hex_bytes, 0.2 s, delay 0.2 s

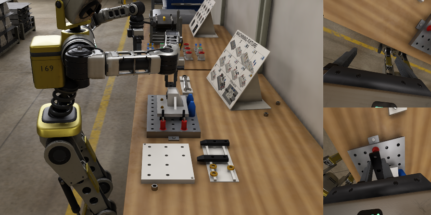R 50 593 1579, 0 100 0, 100 0 1, 25. L -111 508 1791, 0 100 0, 21 0 -98, 110. Base. Camera 690, 1 41 91, 100 -2 0

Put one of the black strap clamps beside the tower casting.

7F67FB85B800800800FFF800800800800800800000800800800
